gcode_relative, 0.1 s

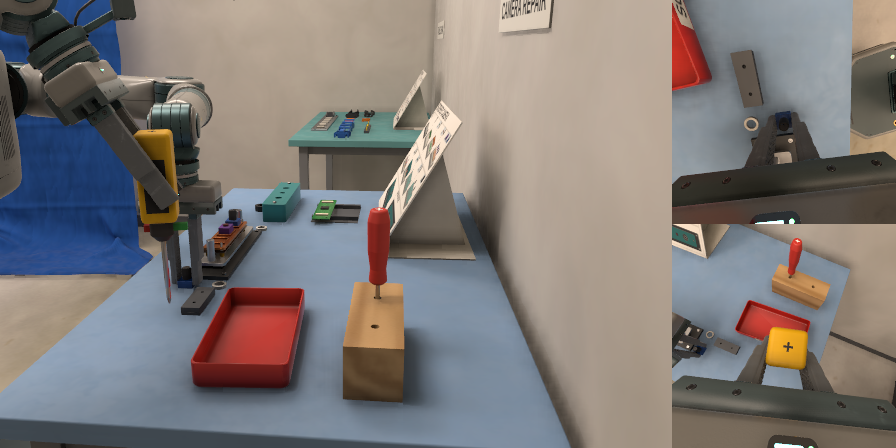R 552 -502 232, 52 4 -85, 8 -100 0, 42. L 521 -246 18, 0 0 -100, -98 19 0, 25. Camera 695 -1205 402, 8 95 -30, 100 -9 0

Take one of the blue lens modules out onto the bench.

T1 G91 G1 X0.0 Y0.0 Z0.0 A0.0 B0.0 C0.0 S32.0
T2 G91 G1 X0.0 Y0.0 Z0.0 A0.0 B0.0 C0.0 S39.9
